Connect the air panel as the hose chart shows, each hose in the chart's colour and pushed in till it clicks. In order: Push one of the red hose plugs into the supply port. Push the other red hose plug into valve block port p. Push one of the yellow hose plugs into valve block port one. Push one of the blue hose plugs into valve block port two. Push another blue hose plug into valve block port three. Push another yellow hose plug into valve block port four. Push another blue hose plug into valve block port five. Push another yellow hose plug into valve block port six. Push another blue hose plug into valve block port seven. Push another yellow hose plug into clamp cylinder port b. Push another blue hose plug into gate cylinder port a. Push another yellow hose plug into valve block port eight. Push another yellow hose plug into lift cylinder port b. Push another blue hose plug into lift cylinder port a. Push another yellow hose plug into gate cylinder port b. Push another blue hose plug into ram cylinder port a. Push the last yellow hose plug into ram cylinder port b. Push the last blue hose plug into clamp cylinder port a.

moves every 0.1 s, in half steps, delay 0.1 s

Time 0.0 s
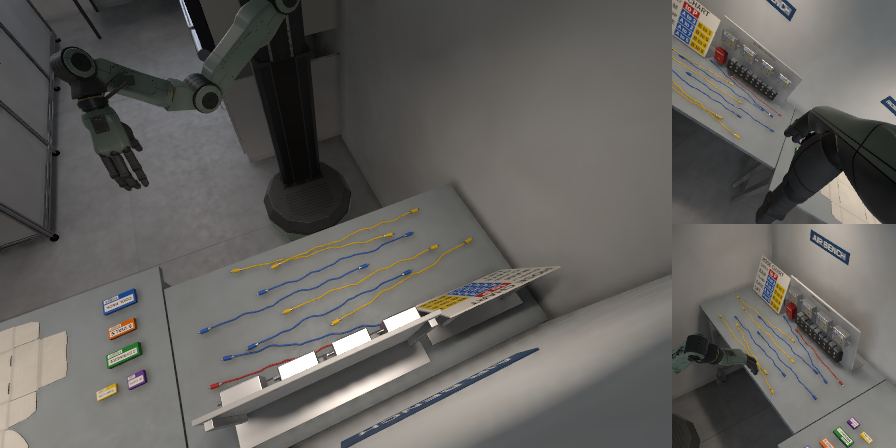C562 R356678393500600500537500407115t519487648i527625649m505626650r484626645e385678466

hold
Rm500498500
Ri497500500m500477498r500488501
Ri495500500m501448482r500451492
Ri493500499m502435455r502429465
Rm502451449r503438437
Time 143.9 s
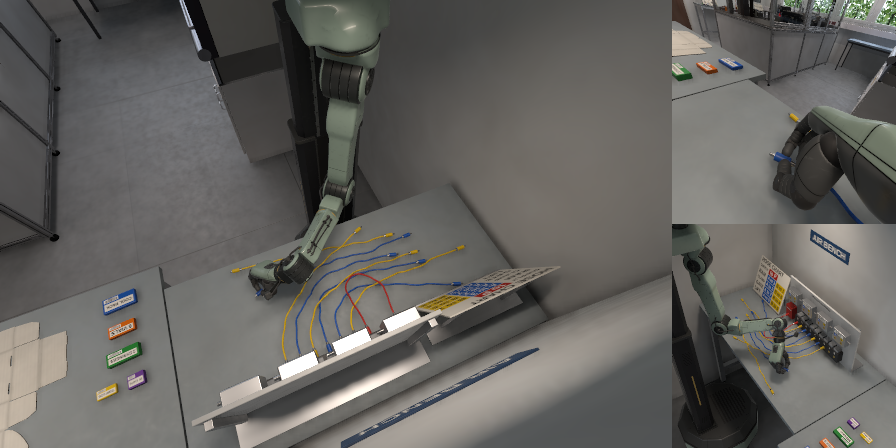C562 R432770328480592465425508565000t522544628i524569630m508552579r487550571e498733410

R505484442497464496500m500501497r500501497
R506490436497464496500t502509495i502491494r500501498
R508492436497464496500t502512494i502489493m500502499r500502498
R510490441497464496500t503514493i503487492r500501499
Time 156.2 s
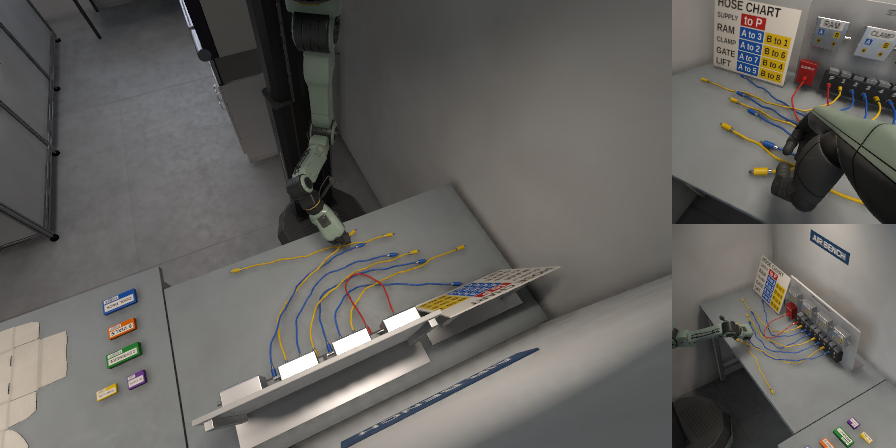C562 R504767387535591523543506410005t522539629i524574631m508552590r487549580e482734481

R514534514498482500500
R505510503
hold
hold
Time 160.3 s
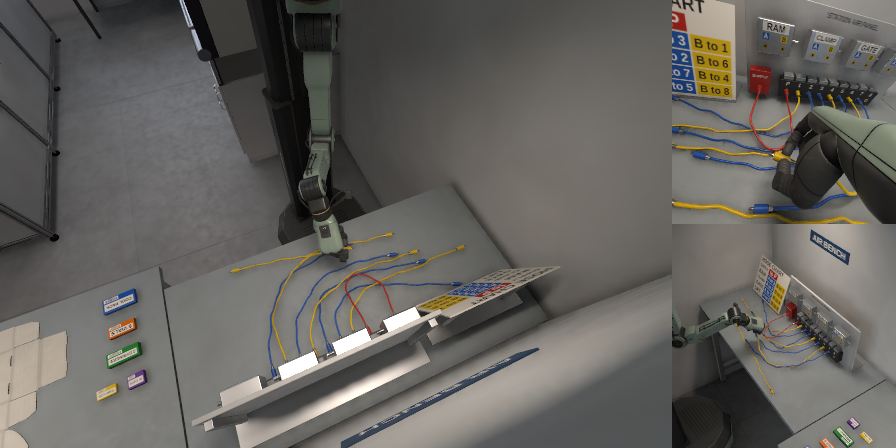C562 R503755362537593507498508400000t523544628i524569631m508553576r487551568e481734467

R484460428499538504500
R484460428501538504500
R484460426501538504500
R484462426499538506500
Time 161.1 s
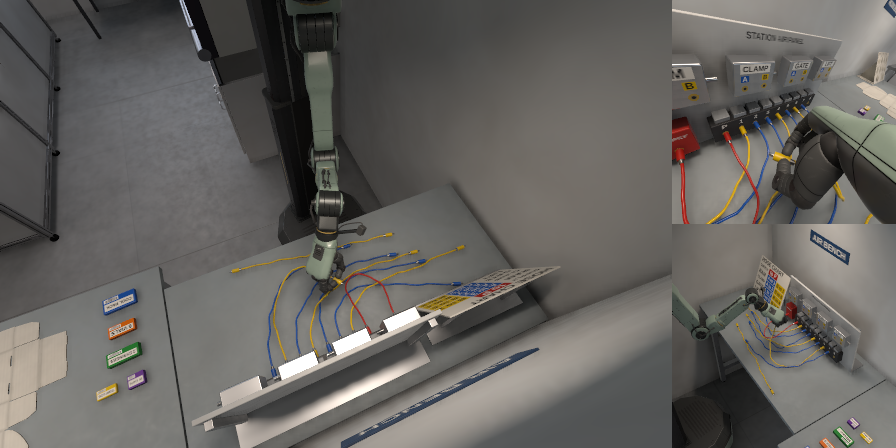C562 R496738327530595487443507418000t523544628i524569631m508553576r487551568e485726436

R488464431499538504500
R489470435499538506500
R492478439501534504500
R496484440501532504500
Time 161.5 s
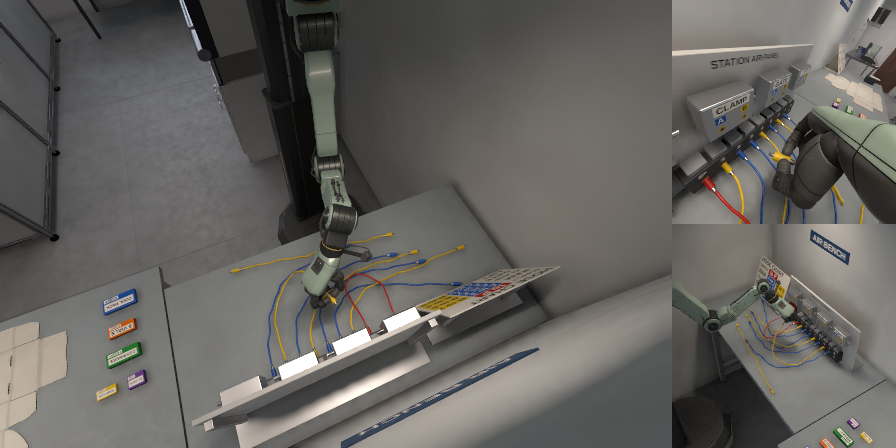C562 R493731312523595480421506438000t523544628i524569631m508553576r487551568e490717420

R506504440499530504500
R517520442499528504500
R514518465500518502500
R506506489
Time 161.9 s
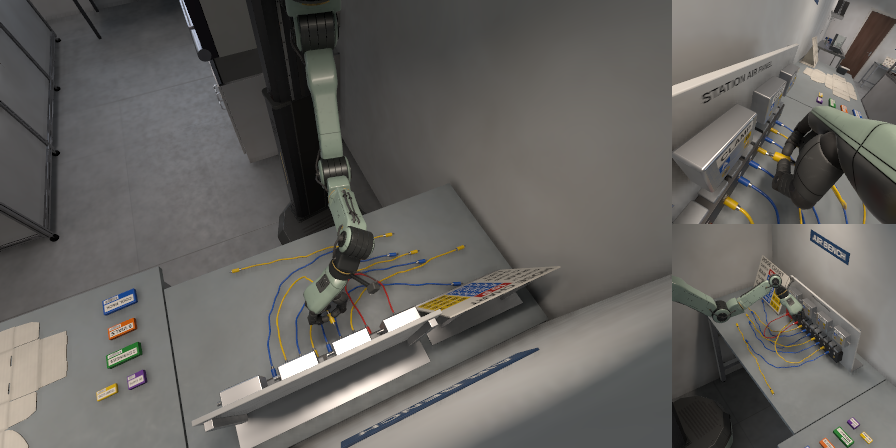C562 R493731298515596476409504458000t523544628i524569631m508553576r487551568e495706408

hold
R498500502498500500500t502518490i504482489m500501499r500501499
Rt501513493i503486492m500501498r500501498
Rt500509495i502490494
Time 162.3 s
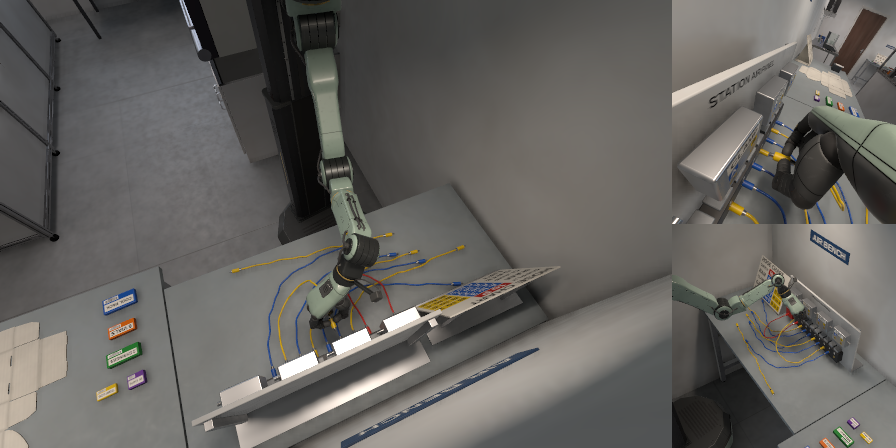C562 R494732297514596475408504461000t523544628i524569631m508553576r487551568e496704406

Rr500501499
hold
R503504493498502500500
R509514478491506497500
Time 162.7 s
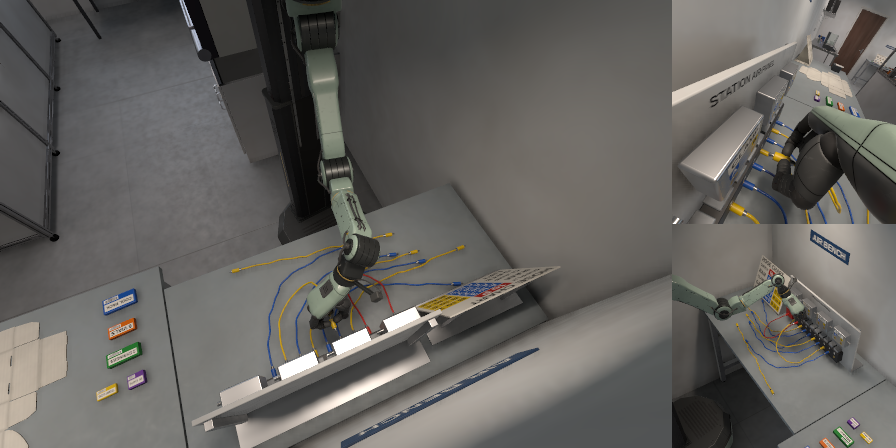C562 R494732296514596475408504461000t523544628i524569631m508554575r487552566e496705406

R512516474491506497500i502490495m500500501r500499501
R511508478t501510495i502489494
R507500483t502513494i503487493
R506498487
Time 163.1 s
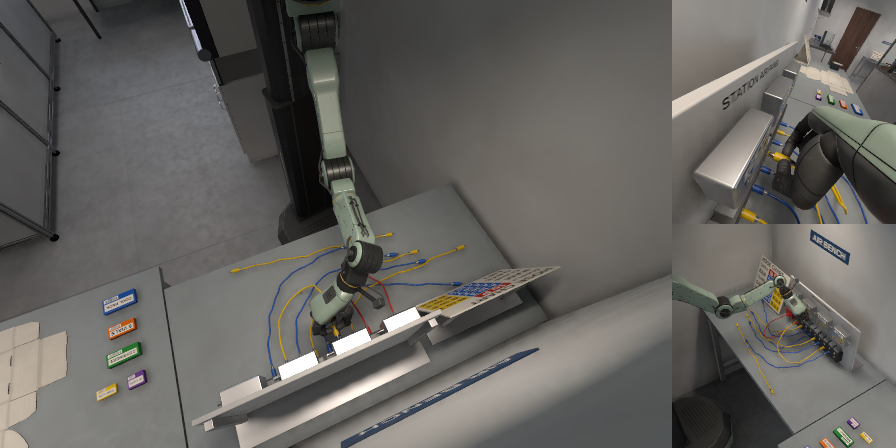C562 R496735291514594470407503464000t523544628i524569630m508554575r487552567e497702405

R504500489
R506498489t501513493i501486492
R506496489t502516491i501484490
R507496491t503518490i501482489
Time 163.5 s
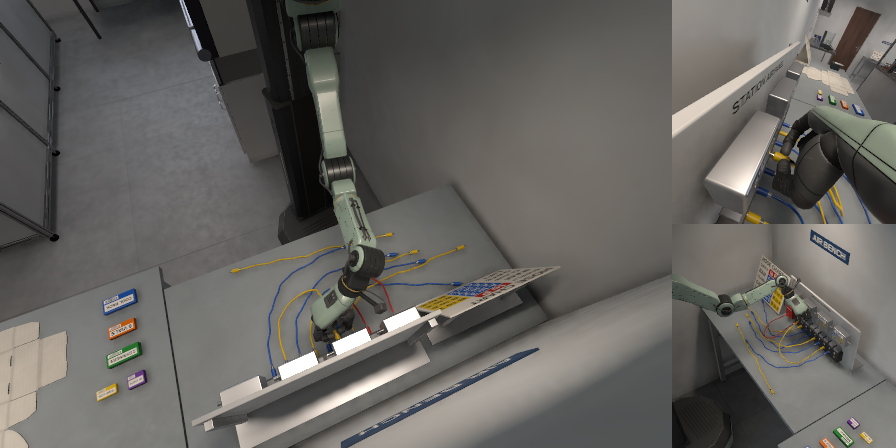C562 R497735289514594471407503464000t523544628i527569631m508554575r487551567e498700403

R507496491t504520488i503480487
R507498493t505522487i505478486
R509496492
hold
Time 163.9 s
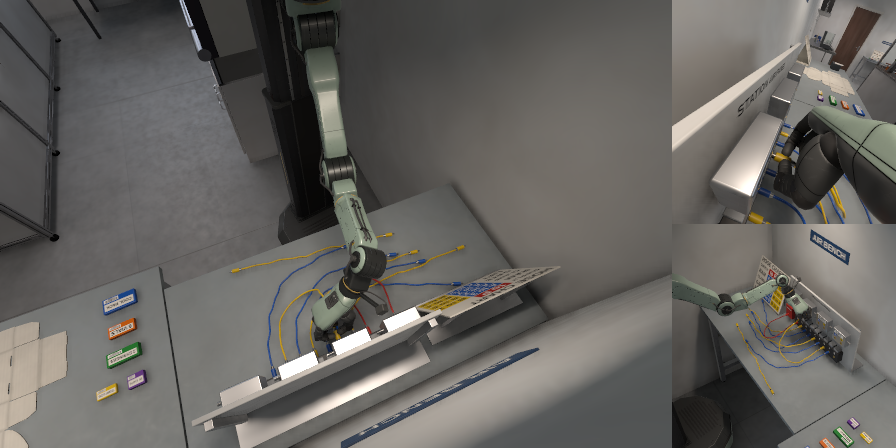C562 R497734289514594470407503464000t521544628i524569631m508554575r487551567e498699402

R507498495t506521487i505478485
hold
hold
R512496488
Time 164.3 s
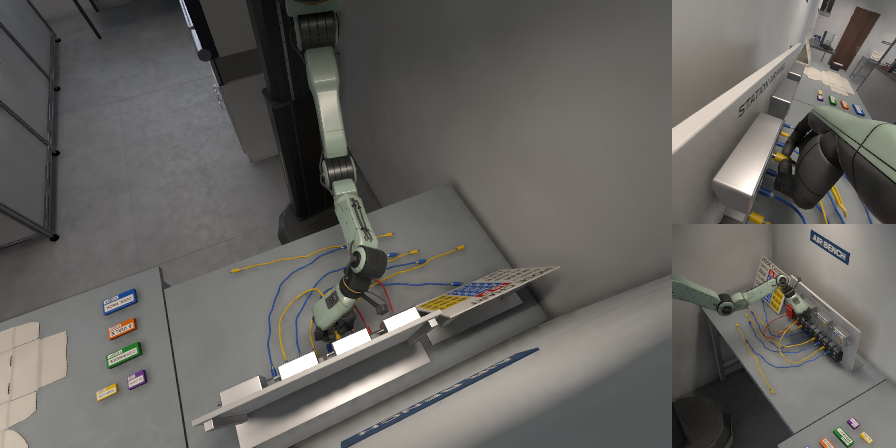C562 R498734289514594470407503464000t521545628i524569631m508554575r487551567e498699402

R517494483
R521496480
R520498476t505521487
R517496481
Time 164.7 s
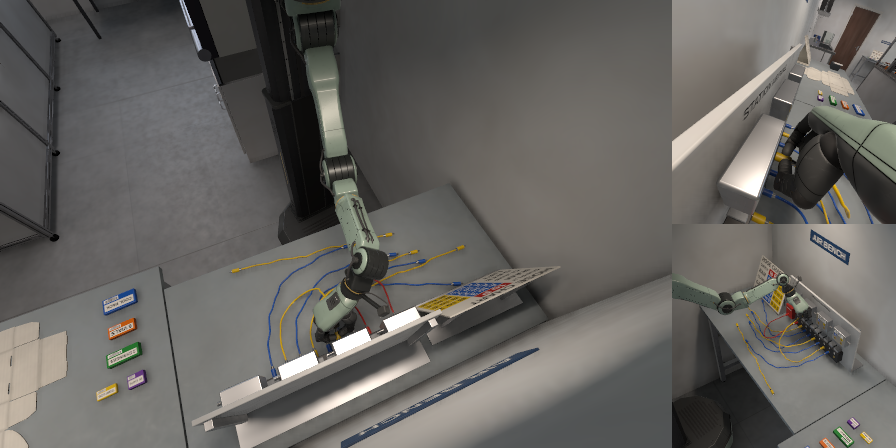C562 R498734287514594470406503465000t521545628i524569631m508554575r487551567e499697400

R517494483
R511494492
R506496499
R503498504
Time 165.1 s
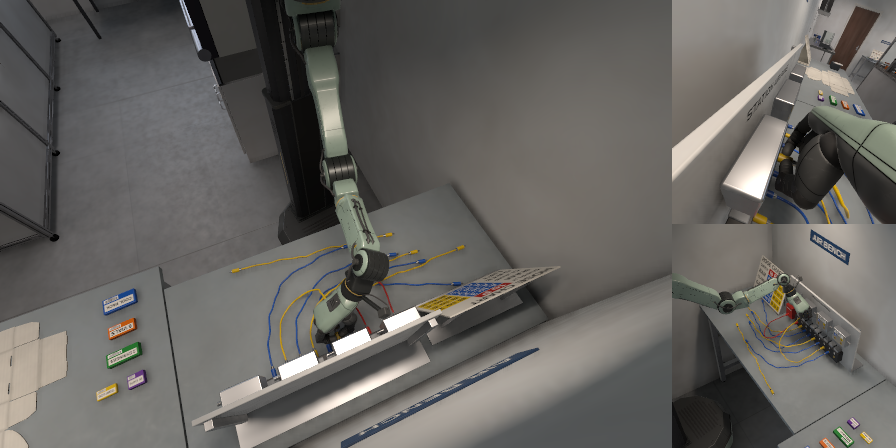C562 R498734287514594470406503465000t520545628i524569632m508554575r487551567e499697400

R501498506
R501498506
hold
hold
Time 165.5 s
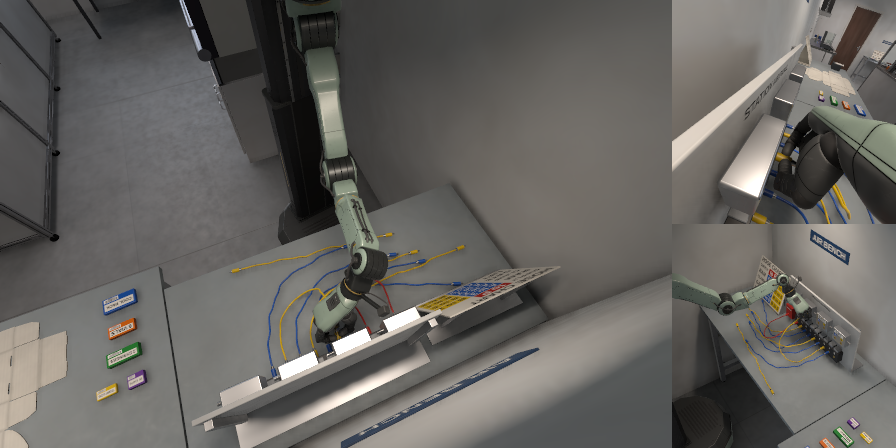C562 R498734287515594470407503464000t521545628i524569632m508554575r487551567e499699401

Rt503519489i504480487
Rt502509496i502490495
Rt500499500i500499500
Ri499500500
Ri500501500
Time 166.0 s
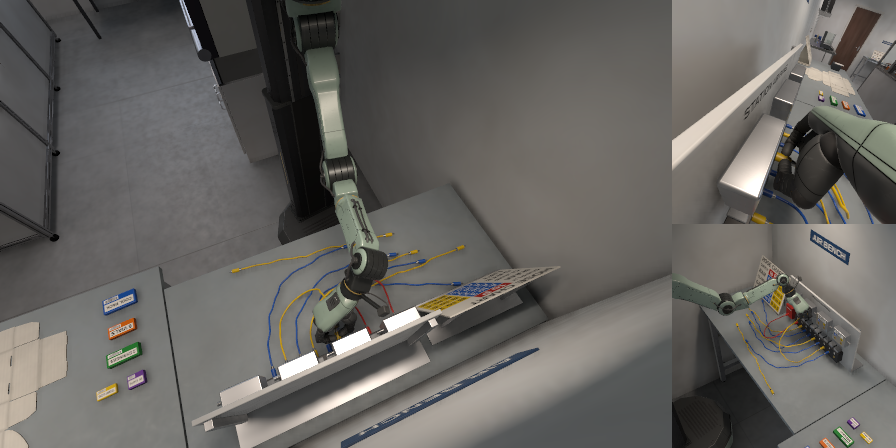C562 R498734287514594470407503464000t522544629i525569632m508554575r487551567e498699401

Rt500499499i500501499
Rt500498500i500502499
Rt500496500i499504499
hold
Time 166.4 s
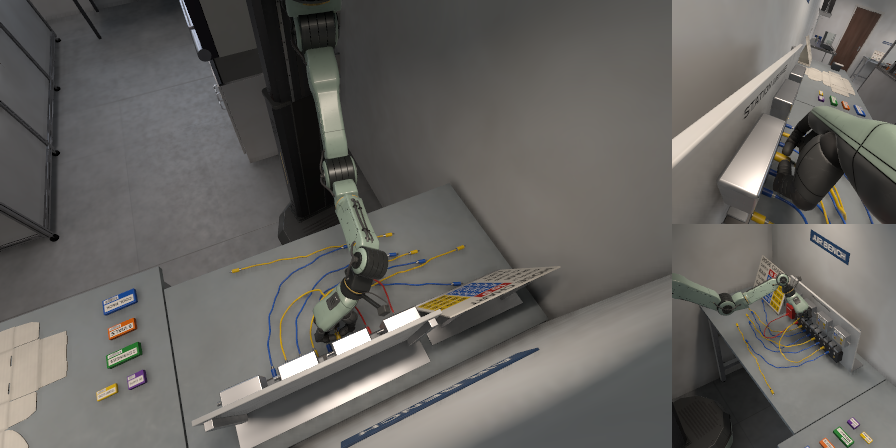C562 R498734288514594470407503464002t521542628i524572631m508554575r487551567e499699401

Rm500500501r500500501
Rm500499506r500498506
R499490504i500499500m500499507r500497508
R495476509t501499501m500500507r500497508
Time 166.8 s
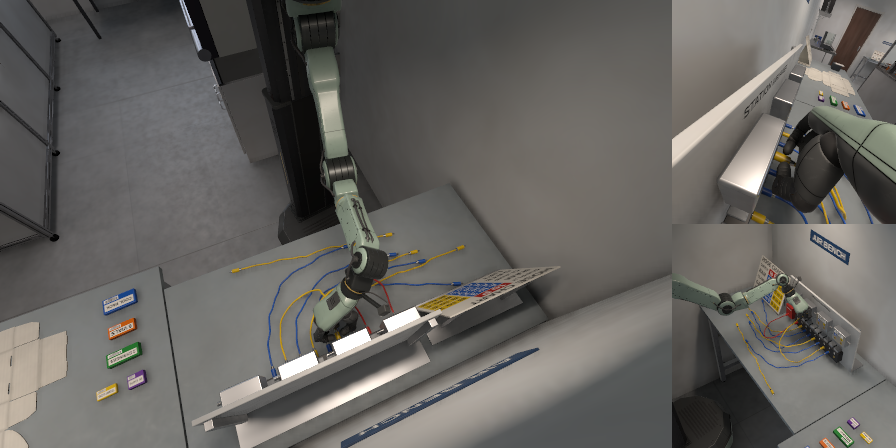C562 R498733288514594470407503464006t521540628i524575631m508553579r487550570e499699401

R491468520m500500507r500499507
R484468535m500500503
R479472554m500500503r500500503
R477476571500496498500m500500502
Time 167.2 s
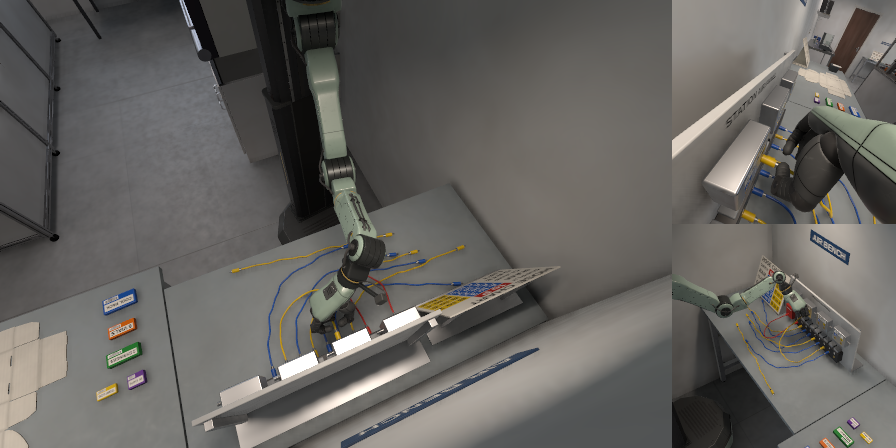C562 R496727294515594470407503464006t522539629i524574631m508553586r487548578e498702404

R485492582500486498500r500500501
R496506586500474500500m500500502
R504520583502468500500m500500502
R506532574502466498500
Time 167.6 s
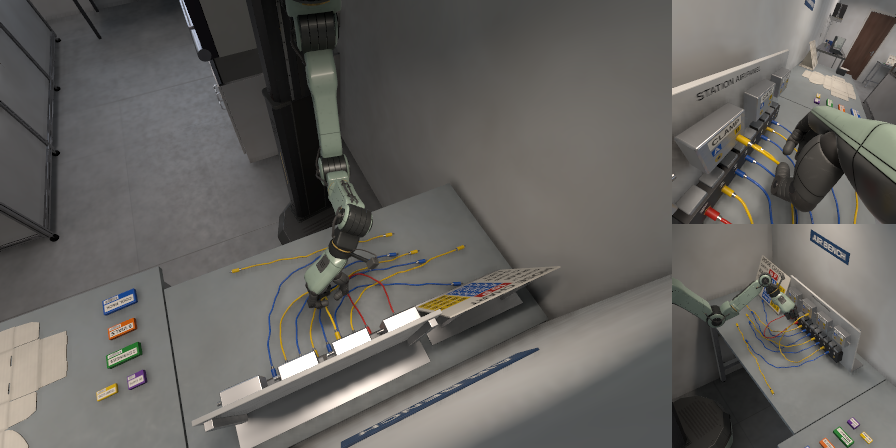C562 R494725312519594471413503452006t522539629i524574631m508553588r487548580e493714417

R507540568502464498500
R507542566502464498500m500500501
R507546568499464496500
R510548569499462496500
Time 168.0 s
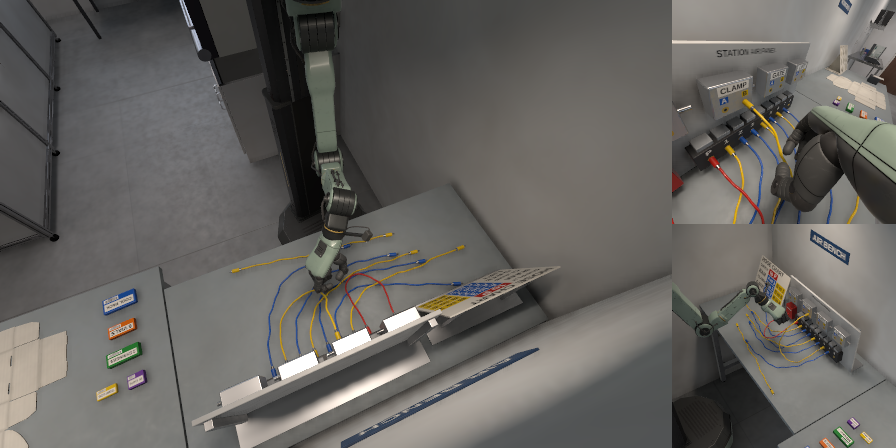C562 R496734327527594478429504430006t522539629i524574631m508553589r487548580e488725434

R510550571500462498500
R510552571500464498500
R508552572501464496500
R508550572501462496500
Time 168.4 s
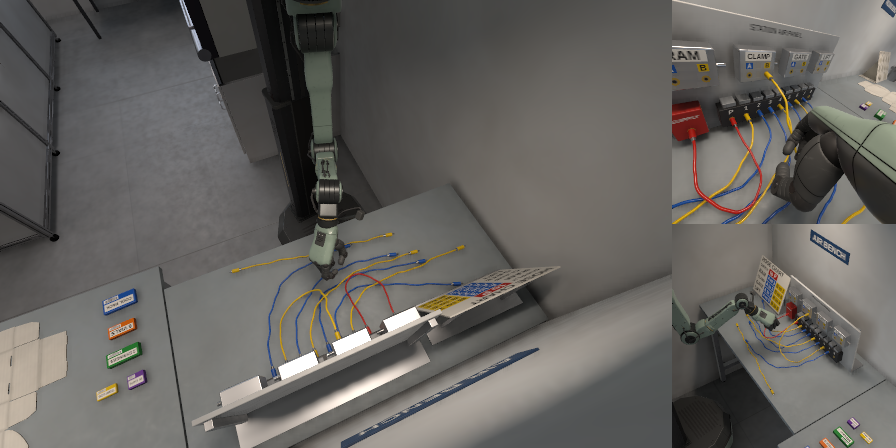C562 R498745344534593486452505413006t522539629i524574631m508553590r487548580e483731453

R508550570499462496500
R509550567499464496500
R509548563500464498500
R508546558500462498500
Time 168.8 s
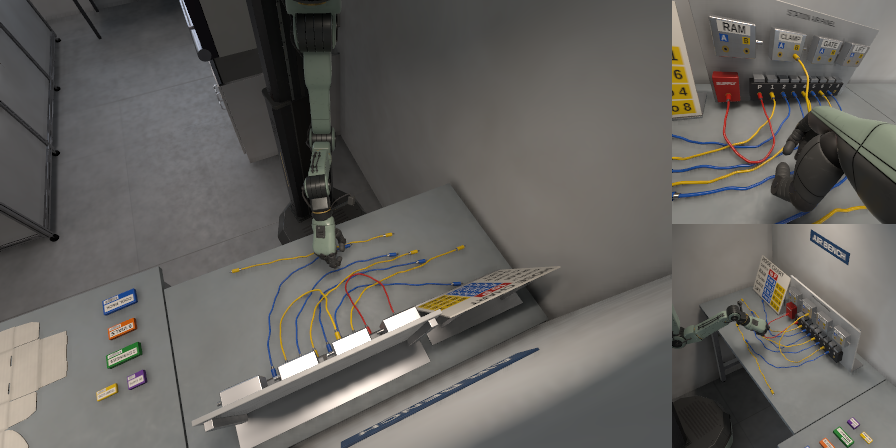C562 R500756359538592497479505402006t522539629i524574631m508553590r487548580e481734470

R507546554502466498500
R507550554502474498500
R507554554500474498500
R506556550500470498500
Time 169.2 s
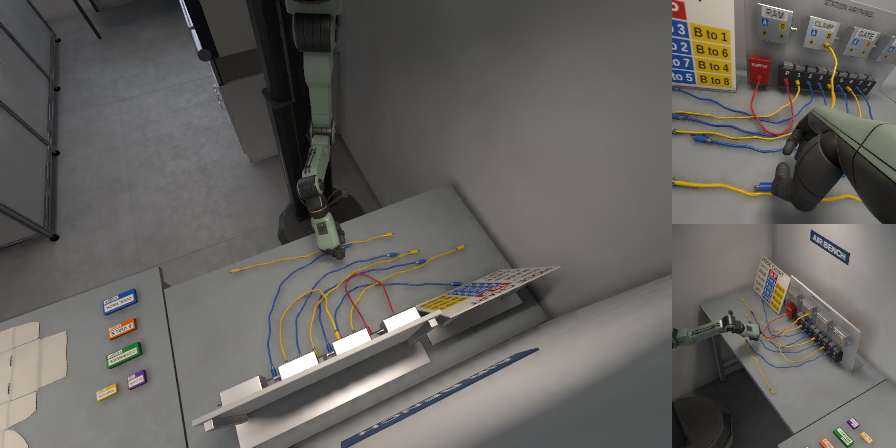C562 R502767372539592506503505400006t522539629i524574631m508553590r487548580e481734481

R506542534500478498500
R502520514
hold
R500500500502500500500
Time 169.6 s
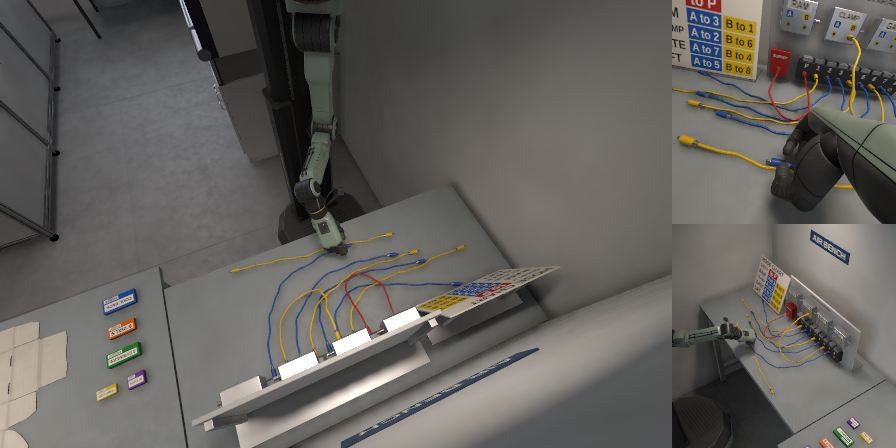C562 R503774378539592510515505401006t522539629i524574631m508553590r487548580e482734486

hold
hold
R503506495
R510518488500502500500
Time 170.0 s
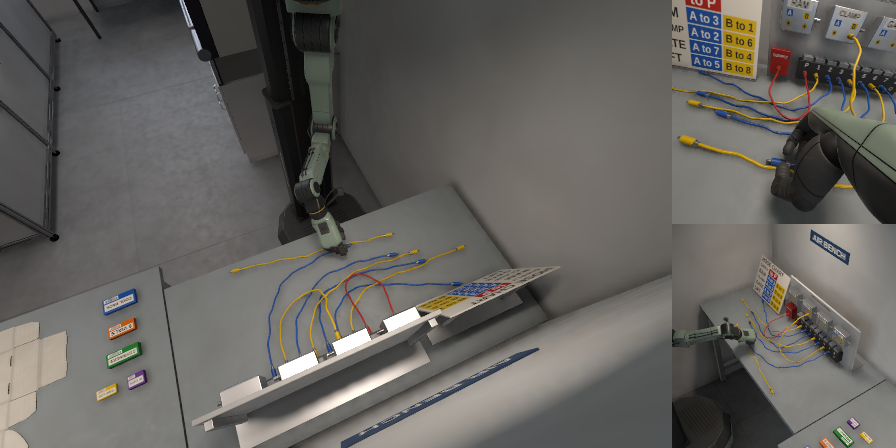C562 R503774378539591511515505401006t522539629i524574631m508553590r487548580e482734485

R512524488
R507524493
R503518493
R504508489
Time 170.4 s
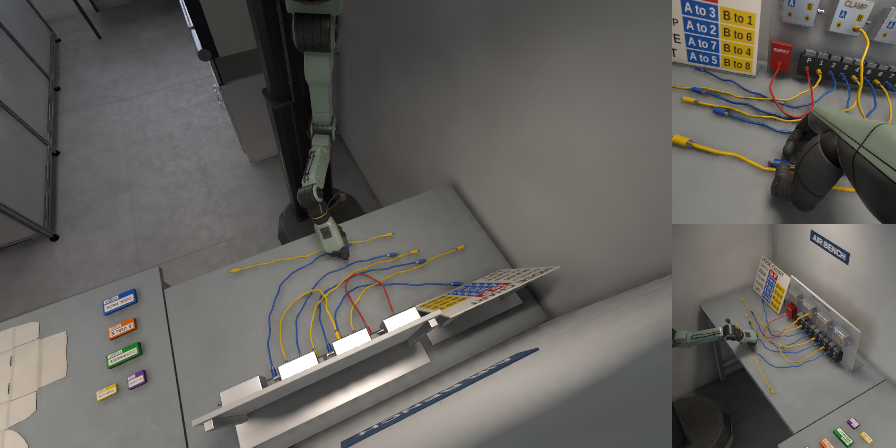C562 R505779376539591511515506401006t522539629i524574631m508553590r487548580e482734484

R505502483
R507500481
R506504485
R503508493
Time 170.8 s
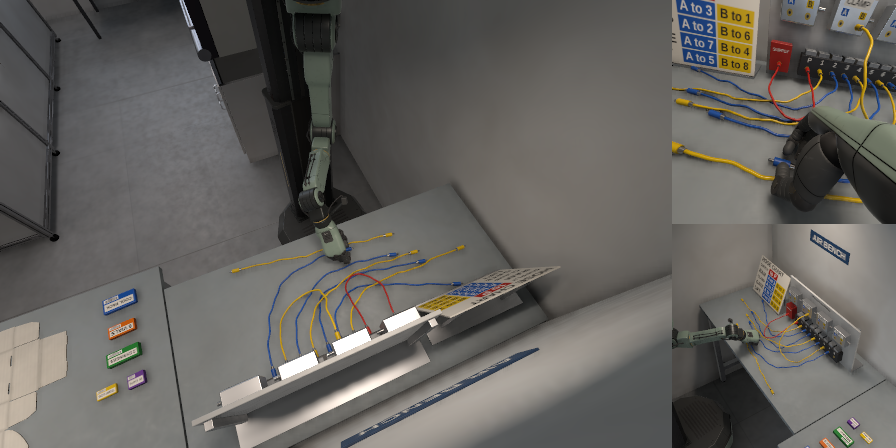C562 R506780372539591511515505401006t522539629i524574631m508553590r487548580e481734481

R500508500
R499504506
Ri500500499
Rt500501499
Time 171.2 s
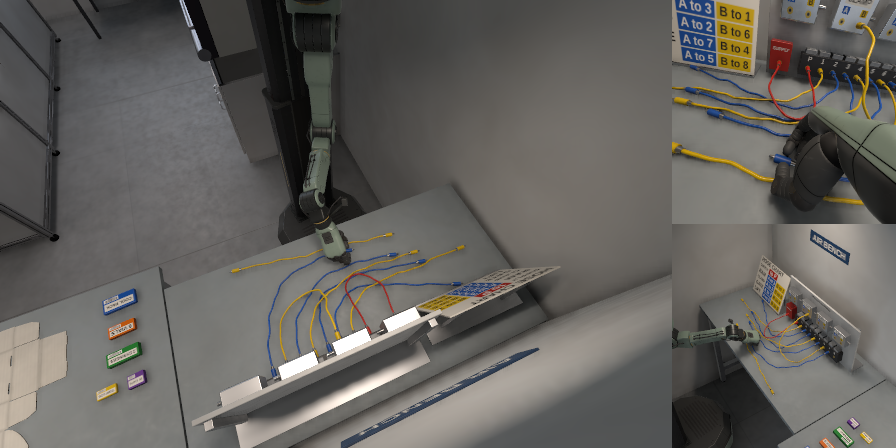C562 R506781373539591511515505401006t522539629i524574631m508553590r487548580e481734481

hold
hold
hold
R500500500
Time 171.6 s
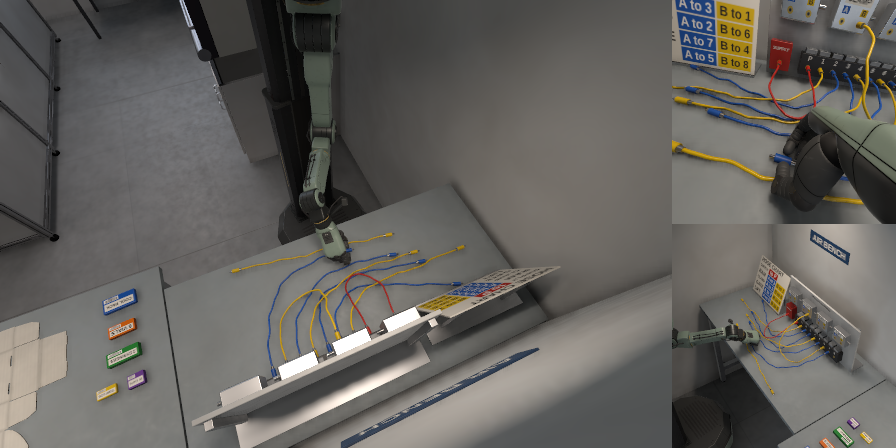C562 R506781373539591511515505401005t522539628i524574630m508553590r487548580e481734481

Rt500502500i500498500
Rt500504500i501496500
Ri501496500
Rt500503500i501495500
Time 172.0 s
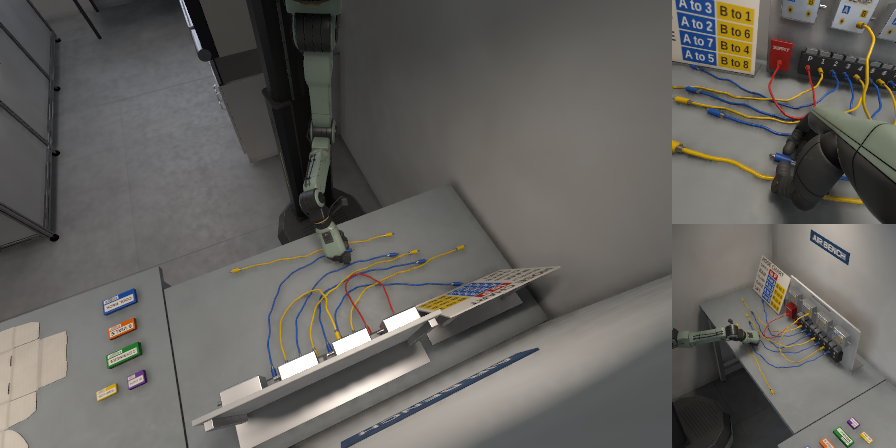C562 R506781373539591511515505401002t523541628i524572630m508553590r487548580e481734481

Rt500500499i500498499
Rt501510495i502490495m500500497r500500498
Rt502519490i503483490m500499496r500500496
Rt503522488i504480488
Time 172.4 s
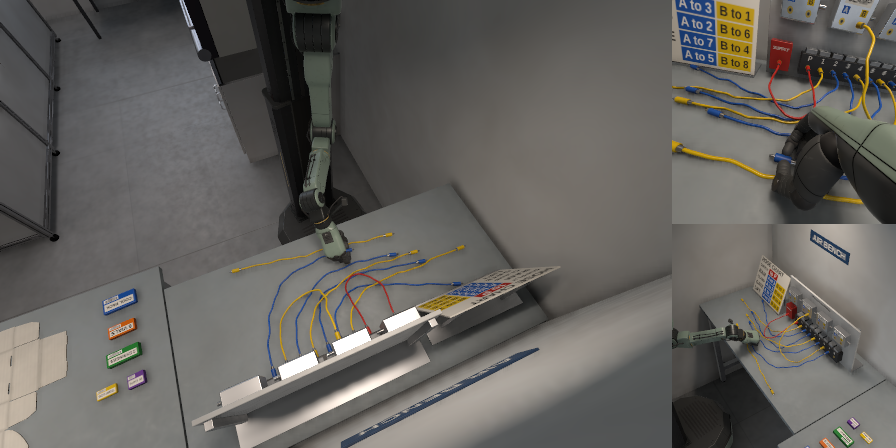C562 R506781373539591511515505401000t523543628i525569630m508553588r487548579e481734481

R498490500500504500500i503480488m500500496r500500496
R498466498500516500500t503522487m500500496r500500497
R494442487500524502500m500500496r500500497
R482426464501526504500i504480487m500500496r500501497
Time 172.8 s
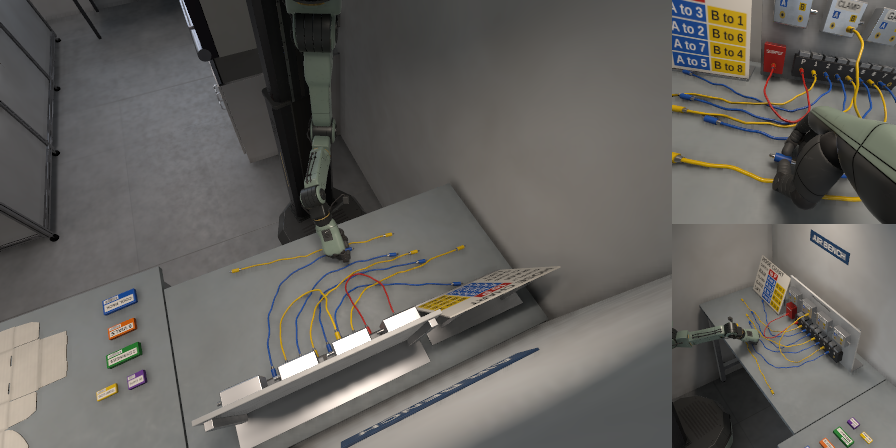C562 R506776372540591508507506400000t522544628i525569630m508552583r487548574e481734483

R472424444503528504500
R468430432503532504500m500500496r500501497
R468434430503536504500
R466434429501536504500m500501497r500501497
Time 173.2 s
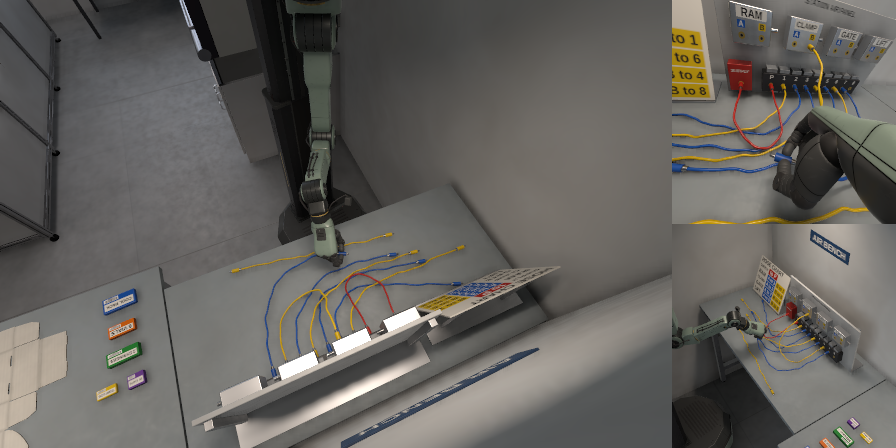C562 R500760359538592500483507402000t522544628i524569630m508552579r487549571e481734473

R465432425501534504500
R465432423501532504500
R465432423501534504500m500501499r500502499
R465434427501536506500
